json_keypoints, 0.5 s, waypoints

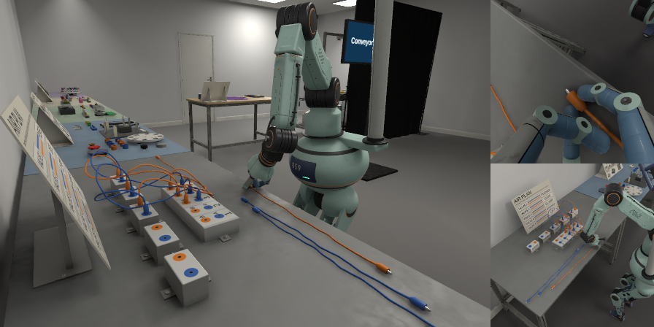R 355 42 17, -4 -66 -75, 3 75 -66, 25, tips 0 29 102, 15 7 146, -15 7 146. Base. Camera 904 837 390, -53 -80 -30, -83 55 1
{"arm": {"points": [359.5, 121.8, 107.0, 354.6, 25.4, 32.2, 355.9, 59.4, 2.1], "thumb": [0.0, 28.7, 102.2], "index": [15.1, 7.3, 145.7], "middle": [-15.0, 7.2, 145.6]}, "base": [0.0, 0.0, 0.000]}

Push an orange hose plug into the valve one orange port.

{"arm": {"points": [359.4, 121.4, 102.2, 354.4, 21.7, 30.2, 356.1, 62.6, -5.9], "thumb": [0.0, 28.6, 102.0], "index": [15.8, 18.3, 150.1], "middle": [-15.4, 19.1, 150.1]}, "base": [0.2, 0.3, 0.000]}
